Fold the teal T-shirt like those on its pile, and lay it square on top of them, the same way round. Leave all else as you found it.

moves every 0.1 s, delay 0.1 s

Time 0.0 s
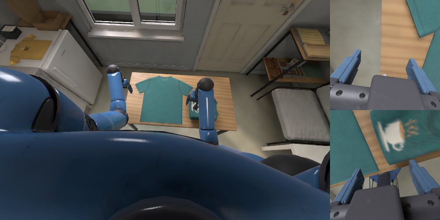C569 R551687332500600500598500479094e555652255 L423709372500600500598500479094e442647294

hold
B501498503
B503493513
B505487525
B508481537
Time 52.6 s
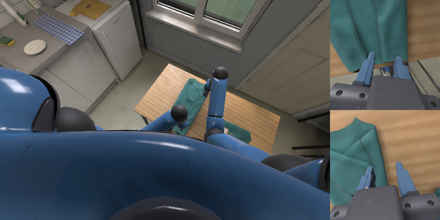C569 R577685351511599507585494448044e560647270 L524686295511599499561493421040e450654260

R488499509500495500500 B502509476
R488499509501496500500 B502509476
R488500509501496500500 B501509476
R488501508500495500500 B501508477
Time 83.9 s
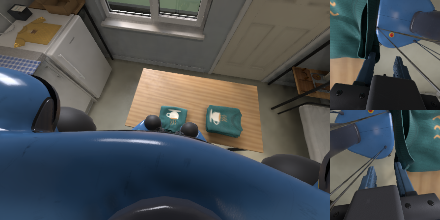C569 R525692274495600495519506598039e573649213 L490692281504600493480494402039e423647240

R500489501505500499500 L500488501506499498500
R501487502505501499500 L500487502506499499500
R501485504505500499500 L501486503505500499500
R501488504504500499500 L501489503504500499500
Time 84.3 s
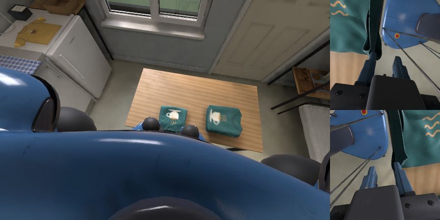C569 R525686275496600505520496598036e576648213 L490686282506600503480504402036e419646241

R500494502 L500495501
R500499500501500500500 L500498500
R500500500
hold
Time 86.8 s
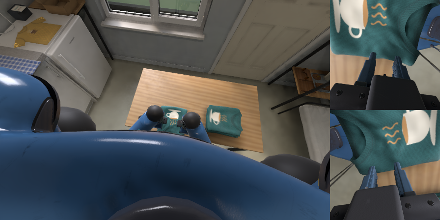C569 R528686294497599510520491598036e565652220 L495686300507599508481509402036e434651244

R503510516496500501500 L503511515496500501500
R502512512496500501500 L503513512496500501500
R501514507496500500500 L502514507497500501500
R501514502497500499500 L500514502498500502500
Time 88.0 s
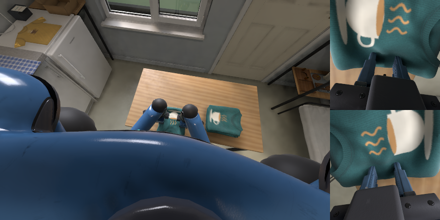C569 R530696301498600501520499598036e560653228 L496696308503600499480500402036e442653250

R499502488 L497503489
R499503487 L497502489
R499503489 L497503491
R499502492499500500504 L498503493500500500505
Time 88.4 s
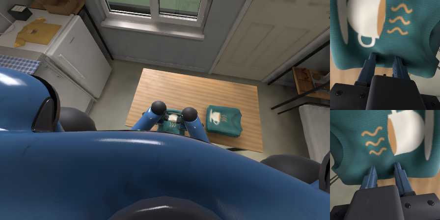C569 R529696297498600501520499598036e562653224 L496696304503600499480500402036e439652248

R499499495501500500500 L498499495501500500500
R499495497503500500509 L498495497503500499509
R500489498505500500500 L499489498504500498500
R500483498505500500507 L500483498504500498505
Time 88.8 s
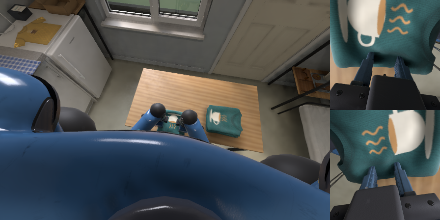C569 R528695294498600503520498598037e563652222 L495696302504600501480502402044e436651246

R499478498504500500500 L500478498504500498500
R499478499504500500500 L499478499504500498500
R500486500 L500486500
L500495501
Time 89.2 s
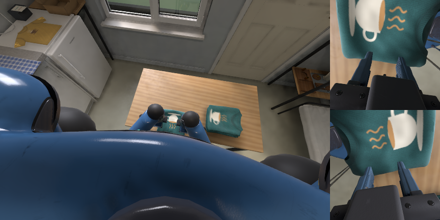C569 R528686294498599511520490597050e565652221 L495687302507599508480509402050e434651245

hold
hold
hold
hold
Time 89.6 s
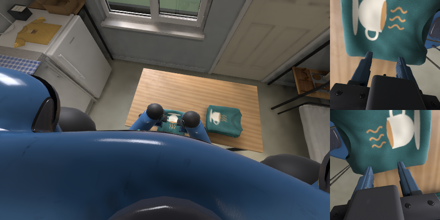C569 R528685294498599511520490597050e565652220 L495685302507599508480510402050e434651245

hold
B498500500
B490500500
L500500499 B478500501
R499499497501500500500 B466500502
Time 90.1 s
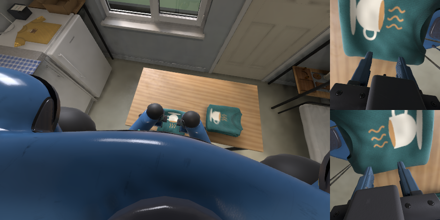C569 R528686293498599510520490598050e565652220 L495686301507599508481509402050e434651244

B455500502
B446501502
B440501502
B438500502
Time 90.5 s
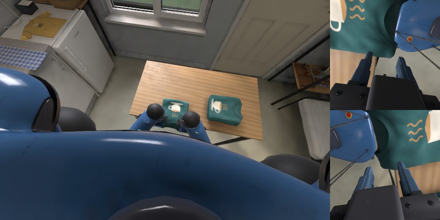C569 R528685294498599511520489597050e566652224 L495686302507599508480510402050e435651248

B439500503
B441500503
B446500502
B454500502
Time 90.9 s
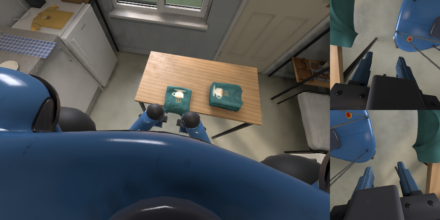C569 R528685294498599511520489597050e566652224 L495685302507599509481510402050e435651248

B464500502
B475500501
B488500500
hold
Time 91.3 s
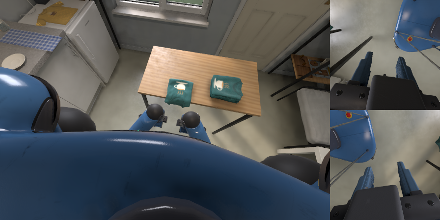C568 R528685295498599512520489597050e566652223 L495685302508599509481510402050e435651247

hold
hold
hold
hold
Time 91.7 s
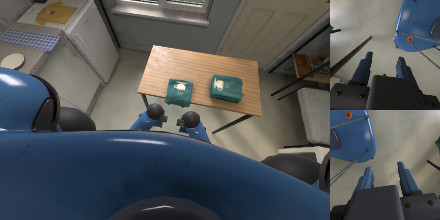C569 R528686293498599511520490597050e565652219 L495686301507599508481510402050e434651244

R500499498
hold
hold
R502500504502500499504 L501500504502500500505
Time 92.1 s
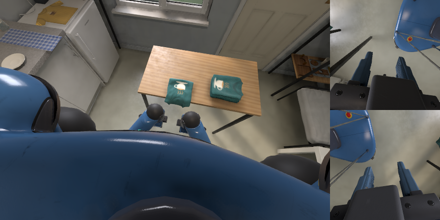C569 R528685294498599511520489597050e565652221 L495685302507599509481510402050e434651245

R503499507505500499503 L502500506505500499503
R503500508507500498500 L503500508507501499500
R504500509508500498506 L503501509508501499500
R504501511509499498500 L504502511509501498500
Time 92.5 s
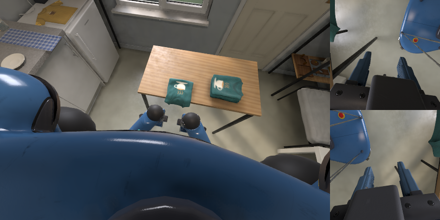C569 R529685297500598519520481596053e566651219 L496686305509598516480518404055e433651244

R504502512509499498505 L504502513510501498504
R504502512510500497500 L504502513510501498500
R504502513511500497508 L505502513511501498509
R504503514511500497500 L505502513512500498500
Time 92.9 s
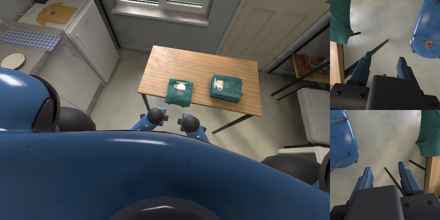C569 R531686302504594533518467593053e568651216 L498687310512595530479532408060e431650243

R505503514512500497511 L505502513512501498503
R505503514513499497500 L504503514512501498500
R505504514513499497504 L504503514513501498503
R505504514513500497500 L504504513513501498500
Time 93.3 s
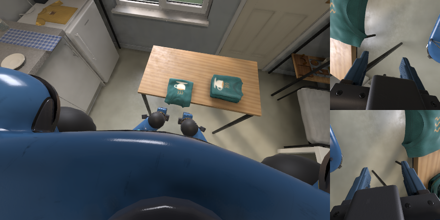C569 R533688308507587550515450585068e571649214 L500688316515587547480549415068e427649243

R504504514513500496503 L504504514514501498503
R504505514513500496500 L503505514514500497500
R505505513514500497503 L503505513514500497503
R505505512515500497500 L503505513515501497500
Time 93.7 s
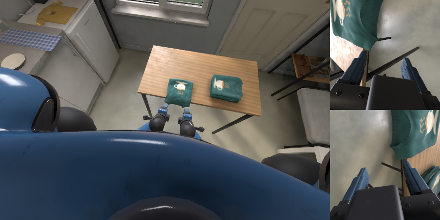C569 R535690315512575566512433574074e574648212 L501690322518575564481566428074e423648242

R504505512516500497500 L503505512516500496503
R503506511516500497500 L503506511516500495500
R503506511516500498505 L502506510515500496500
R502505511515499498500 L502506510514500496500
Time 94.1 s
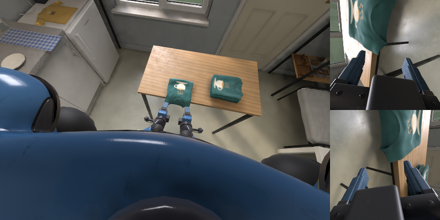C569 R537693320515556581509417555079e577647211 L503693328522557579485582445077e420647243

R502505509514499497500 L502506509514500496504
R502506508513500498500 L502507508513500497500
R502506508512500498504 L503506508512500497500
R501505507511500498500 L502505507511500497500
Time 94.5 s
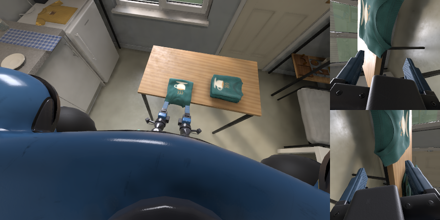C569 R538695324516538591506407537083e577648212 L504696332525538589490592463081e421647245

R501505506511500498500 L501505506510500497503
R501505505509500499500 L501505505509500497500
R501504504507500499500 L501504504507500498500
R501502502504500499500 L501502501504500499500
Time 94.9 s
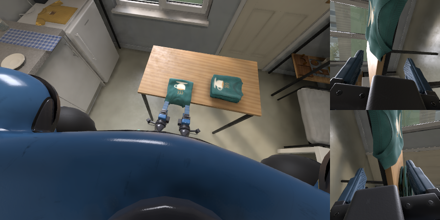C569 R538698327517523596503403523083e575649215 L504698334526524594494597477084e424649247

R500501500501500500504
R500500500500500500500 L500499500
hold
hold
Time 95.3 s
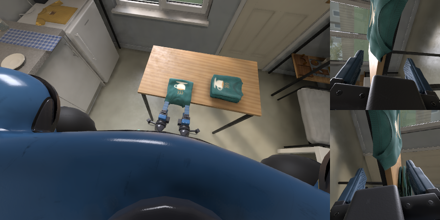C569 R538698327517521596502402521083e574649216 L505698334526521594495598480084e425649247

R500500500500500500497
hold
hold
R502500504500500500507 L501500505
R503500509 L502501510
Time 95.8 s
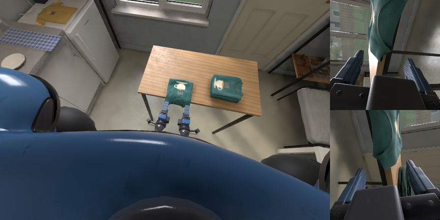C569 R538698327517521596502402521084e574649216 L505698335526521594495598479084e425649247

R503500514 L503501514
R503500517 L503501516
R504500519 L503500518
R504500519 L503500519
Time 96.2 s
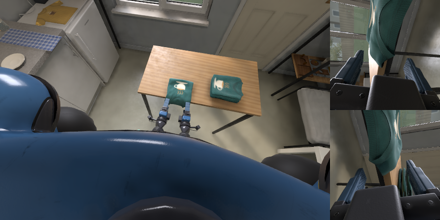C569 R540698333517521596502402520084e570650217 L506699340526521594495598479084e430650247

R504499519 L504500519
R504499518 L504500519
R503500515 L503500515
R503501511500500500494 L503499511500500500494
